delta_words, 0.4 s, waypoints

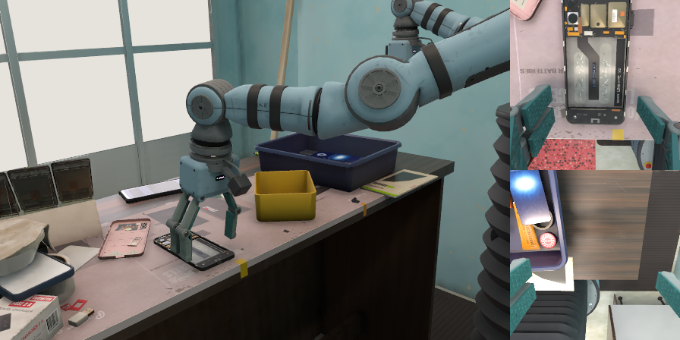R 378 184 1193, 0 100 0, 73 0 68, 120. L -92 326 685, -11 99 8, 73 3 68, 89. Camera 1120, -1 29 96, 100 4 0

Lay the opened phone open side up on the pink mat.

R right 0 L right 16 up 62 near 5 tipaway 0 open 31
